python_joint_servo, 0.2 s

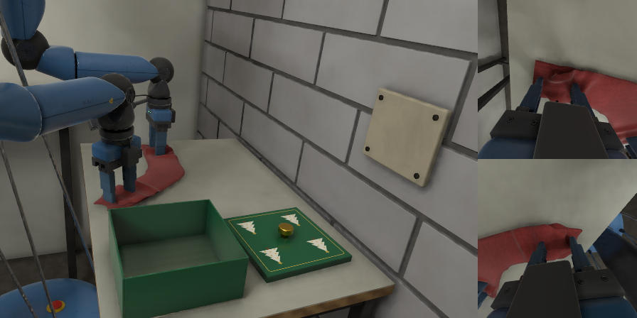R joints -50 -17 106 0 -85 100, 248 -21 23, 4 4 -100, -77 -63 -5, 48. L joints 7 -9 98 0 -89 -1, 374 252 17, 0 0 -100, 11 -99 0, 56. Torso joints 684. Base. Camera 191 -798 437, 36 85 -38, 93 -35 12
right.servo_j([-0.864, -0.300, 1.845, -0.007, -1.492, 1.752])
right.gripper.move(0.048)
left.servo_j([0.123, -0.154, 1.703, 0.000, -1.553, -0.016])
left.gripper.move(0.056)
torso.move(0.684)
base.move(0.000, 0.000, 0.000)

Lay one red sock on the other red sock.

right.servo_j([-0.865, -0.297, 1.827, -0.007, -1.477, 1.753])
left.servo_j([0.123, -0.153, 1.701, -0.001, -1.551, -0.016])
